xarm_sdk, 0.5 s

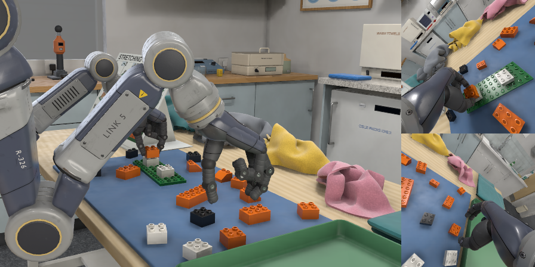R 431 -279 98, 0 0 -100, 99 -14 0, 52, tips 15 13 124, 24 80 125, 6 80 125, -10 40 66, -21 40 60. L 493 169 55, 1 1 -100, -100 6 -1, 11, tips 15 -28 124, 16 -64 126, 7 -45 62, -10 -42 56, -22 -41 51. Base. Camera 44 -829 338, 50 84 -22, 86 -51 2
right.set_servo_cartesian([431.1, -279.1, 98.0, 179.8, 0.0, 82.2])
right.set_gripper_position(461)
right.move_thumb(15.3, 13.2, 124.4)
right.move_index(23.7, 80.3, 125.3)
right.move_middle(6.5, 80.1, 125.1)
right.move_ring(-10.0, 40.2, 66.2)
right.move_little(-20.8, 39.5, 59.7)
left.set_servo_cartesian([493.5, 169.2, 54.5, -179.4, 0.3, -93.2])
left.set_gripper_position(98)
left.move_thumb(14.9, -28.4, 124.3)
left.move_index(16.1, -63.6, 125.6)
left.move_middle(6.8, -45.4, 62.2)
left.move_ring(-10.0, -42.2, 56.2)
left.move_little(-21.7, -41.4, 51.2)
base.move(0.0, 0.0, 0.0)

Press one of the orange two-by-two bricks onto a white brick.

right.set_servo_cartesian([430.9, -279.1, 98.0, 179.8, 0.0, 82.2])
right.set_gripper_position(463)
right.move_thumb(15.4, 13.4, 124.5)
right.move_index(23.7, 79.8, 125.5)
right.move_middle(6.4, 79.3, 125.2)
right.move_ring(-10.1, 40.3, 66.4)
right.move_little(-20.5, 39.5, 59.7)
left.set_servo_cartesian([494.0, 170.6, 50.1, -179.4, 0.3, -93.3])
left.set_gripper_position(0)
left.move_thumb(16.0, -38.6, 121.9)
left.move_index(17.2, -54.1, 123.1)
left.move_middle(6.8, -45.4, 62.1)
left.move_ring(-10.1, -42.3, 56.1)
left.move_little(-21.2, -40.6, 51.7)
base.move(-0.2, 0.1, 0.0)
